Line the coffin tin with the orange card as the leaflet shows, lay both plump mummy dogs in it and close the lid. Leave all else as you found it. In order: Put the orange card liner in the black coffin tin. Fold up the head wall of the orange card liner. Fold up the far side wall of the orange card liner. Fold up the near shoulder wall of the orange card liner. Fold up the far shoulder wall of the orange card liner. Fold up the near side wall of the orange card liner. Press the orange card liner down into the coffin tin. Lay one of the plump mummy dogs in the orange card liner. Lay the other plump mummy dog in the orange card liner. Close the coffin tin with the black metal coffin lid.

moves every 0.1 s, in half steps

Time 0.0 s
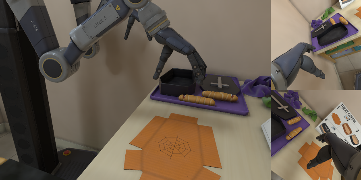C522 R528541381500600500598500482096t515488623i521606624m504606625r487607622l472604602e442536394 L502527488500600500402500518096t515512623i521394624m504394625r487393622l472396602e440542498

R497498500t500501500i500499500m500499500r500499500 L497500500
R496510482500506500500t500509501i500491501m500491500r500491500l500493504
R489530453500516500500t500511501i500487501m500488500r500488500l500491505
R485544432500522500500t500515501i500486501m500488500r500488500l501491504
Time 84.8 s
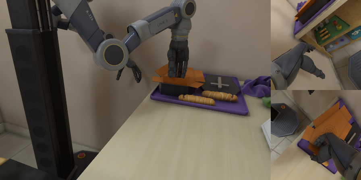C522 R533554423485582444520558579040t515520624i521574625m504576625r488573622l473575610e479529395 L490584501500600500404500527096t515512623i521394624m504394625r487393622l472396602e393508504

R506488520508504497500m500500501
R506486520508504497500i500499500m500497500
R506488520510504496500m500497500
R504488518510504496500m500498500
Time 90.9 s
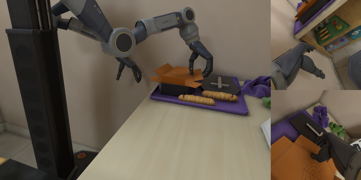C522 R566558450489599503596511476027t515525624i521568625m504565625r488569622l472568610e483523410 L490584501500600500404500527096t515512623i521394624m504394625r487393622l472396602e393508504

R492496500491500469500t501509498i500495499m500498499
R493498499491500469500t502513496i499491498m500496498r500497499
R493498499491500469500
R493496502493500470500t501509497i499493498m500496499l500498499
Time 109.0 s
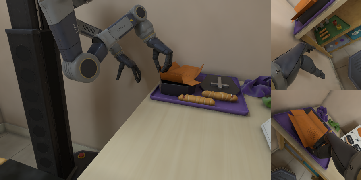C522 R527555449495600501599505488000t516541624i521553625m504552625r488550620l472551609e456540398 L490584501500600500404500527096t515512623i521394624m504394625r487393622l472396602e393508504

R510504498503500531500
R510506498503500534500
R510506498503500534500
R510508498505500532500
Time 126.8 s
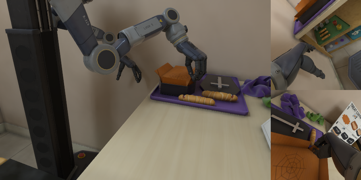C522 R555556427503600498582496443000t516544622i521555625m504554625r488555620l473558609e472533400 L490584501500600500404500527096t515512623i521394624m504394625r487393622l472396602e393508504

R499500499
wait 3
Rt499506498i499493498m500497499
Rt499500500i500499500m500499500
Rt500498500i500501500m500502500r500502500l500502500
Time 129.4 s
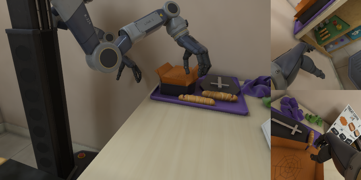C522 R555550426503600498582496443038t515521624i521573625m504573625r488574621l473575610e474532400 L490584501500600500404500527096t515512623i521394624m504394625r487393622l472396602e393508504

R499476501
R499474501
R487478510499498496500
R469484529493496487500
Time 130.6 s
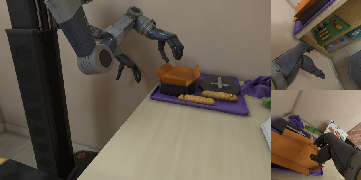C522 R537541446532593481579463451038t515521624i521573625m504573625r488574621l473575610e467535404 L490584501500600500404500527096t515512623i521394624m504394625r487393622l472396602e393508504

hold
hold
hold
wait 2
R501498499
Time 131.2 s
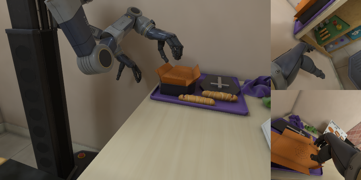C522 R537542446532593480579462451038t515521624i521573625m504573625r488574621l473575610e467535404 L490584501500600500404500527096t515512623i521394624m504394625r487393622l472396602e393508504

hold
hold
hold
R487502516499498496500
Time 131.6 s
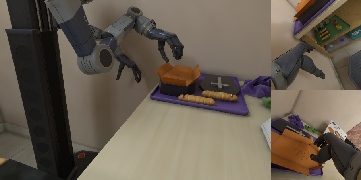C522 R537541446532593480579462451038t515521624i521573625m504573625r488574621l473575610e467535404 L490584501500600500404500527096t515512623i521394624m504394625r487393622l472396602e393508504

R478506534494498492500
R475508540493498487500
R478506540494498489500
R478506540494498489500
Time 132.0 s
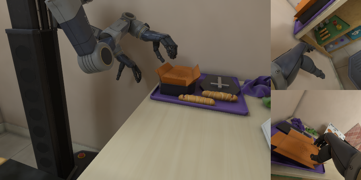C522 R533543454539589477577454455038t515521624i521573625m504573625r488574621l473575610e467535408 L490584501500600500404500527096t515512623i521394624m504394625r487393622l472396602e393508504

R478506540494500489500
R478506540494500489500
R478506540493498490500
R476508538493498490500
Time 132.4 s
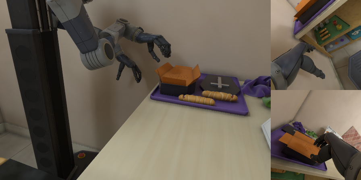C522 R529544463547584473573446458038t515521624i521573625m504573625r488574621l473575610e467533414 L490584501500600500404500527096t515512623i521394624m504394625r487393622l472396602e393508504

R479508536496498490500
R489512520497498494500
R500518503
R506520494
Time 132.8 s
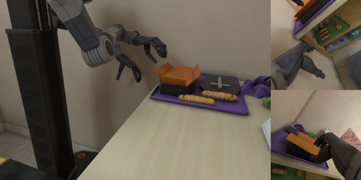C522 R527547468551581471570441460038t515521624i521573625m504573625r488574621l473575610e467531417 L490584501500600500404500527096t515512623i521394624m504394625r487393622l472396602e393508504

R506520491
R506520491
R507520493
R507516493
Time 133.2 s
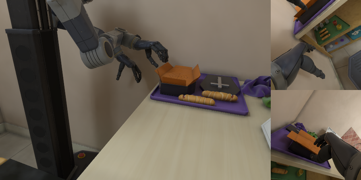C522 R529552467551581471571441460038t515521624i521573625m504573625r488574621l473575610e466532416 L490584501500600500404500527096t515512623i521394624m504394625r487393622l472396602e393508504

R506512494
R506510494
R507510493
R507510493
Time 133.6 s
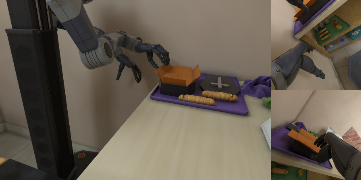C522 R530554466551581471571442460038t515521624i521573625m504573625r488574621l473575610e466533415 L490584501500600500404500527096t515512623i521394624m504394625r487393622l472396602e393508504

R506510494
R506510494
R506510494
R504506496
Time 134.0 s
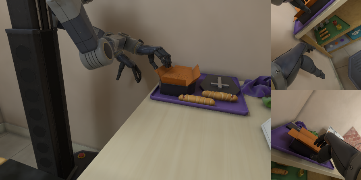C522 R532557465551581471571442460038t515521624i521573625m504573625r488574621l473575610e466533414 L490584501500600500404500527096t515512623i521394624m504394625r487393622l472396602e393508504

hold
hold
hold
Rt501510501i501496501m500495501r499496501l500491500
Rt501513500i501490498m500491497
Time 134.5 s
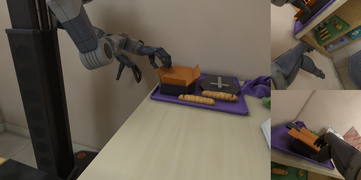C522 R532557464551581471571442460032t516524625i522572626m504571626r487572622l472571610e466533414 L490584501500600500404500527096t515512623i521394624m504394625r487393622l472396602e393508504

Rt501514499m500491497r499495501l500491500
Rt502516497i500490498m500491497r500494500l500495499
Rt502516496i500491497m500491496r501494500
Rt502514497i499491497m500492496r501494499
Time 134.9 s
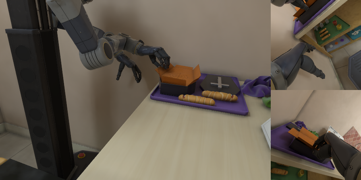C522 R532557464551581471571442460001t518543622i522559623m504559621r487565622l473564609e466533414 L490584501500600500404500527096t515512623i521394624m504394625r487393622l472396602e393508504

Rt501510498i499491497m500492496r501495499
Rt501512496i499491496m501493497
Rt501516494m501493497r500499500
Rt501519491
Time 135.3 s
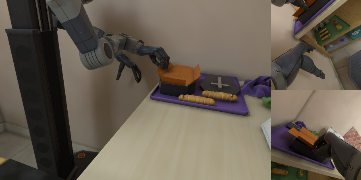C522 R532557465551581471571442460000t518545623i522557622m505556620r488561621l472564609e466533414 L490584501500600500404500527096t515512623i521394624m504394625r487393622l472396602e393508504

Rt501520490
Rt501521489
Rt500522488
hold
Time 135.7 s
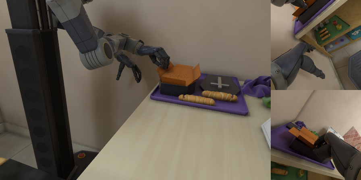C522 R532557465551581471571442460000t518547622i522558622m505557620r488562621l472564609e466533414 L490584501500600500404500527096t515512623i521394624m504394625r487393622l472396602e393508504

hold
hold
R501498496507500510500
R504496496514500522500
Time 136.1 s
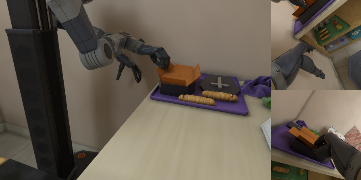C522 R532557464546585474574447458000t517547622i522558622m505557620r488562621l472564609e466533414 L490584501500600500404500527096t515512623i521394624m504394625r487393622l472396602e393508504

R506494494517500528500
R504492496517500528500
R506494494516498529500
R506494494516498529500
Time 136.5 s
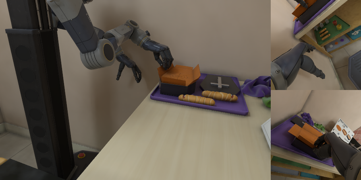C522 R533557464526595485583470454000t517547622i522558622m505558620r488562621l472564609e467533413 L490584501500600500404500527096t515512623i521394624m504394625r487393622l472396602e393508504

R506494491516498529500
R506496491517498528500
R507498493516500527500
R507496493515500528500
